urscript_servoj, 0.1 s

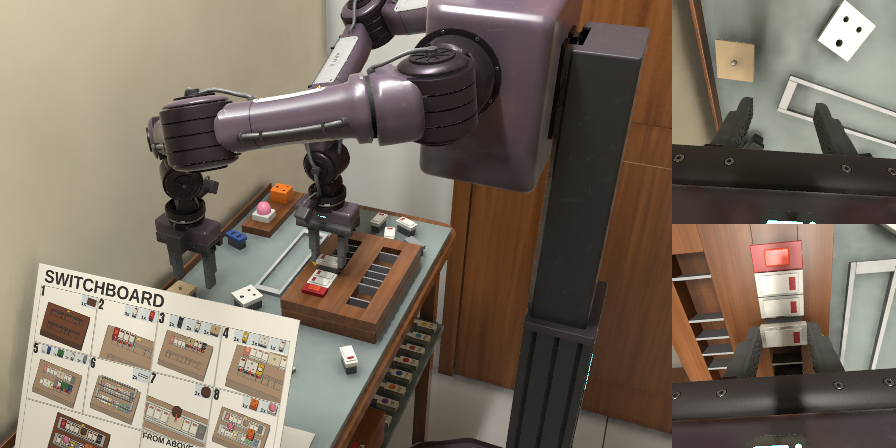R joints 76 13 -111 102 -69 -18 87, 334 -7 104, 0 0 -100, 100 2 0, 44. L joints 82 27 -110 75 -66 -2 46, 529 160 117, 0 0 -100, -100 5 0, 60. Torso joints 846. Base. Camera -171 1081 935, 35 -77 -53, -91 -40 -1
servoj([1.3260, 0.2278, -1.9310, 1.7788, -1.2108, -0.3212, 1.5214]) # right
rq_move(154) # right
servoj([1.4306, 0.4729, -1.9148, 1.3135, -1.1453, -0.0262, 0.8113]) # left
rq_move(116) # left
set_torso([0.846])
set_base([0.000, 0.000, 0.0000])

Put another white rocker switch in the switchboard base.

servoj([1.3186, 0.2416, -1.9319, 1.7818, -1.1951, -0.3251, 1.5145]) # right
rq_move(177) # right
